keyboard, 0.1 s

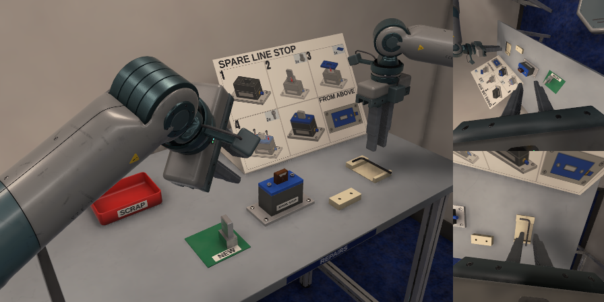R 342 511 904, 0 100 0, 85 0 53, 24. L -6 344 561, 29 71 64, -29 71 -64, 30. Base. Camera 586, -3 49 87, 100 5 0

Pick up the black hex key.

-
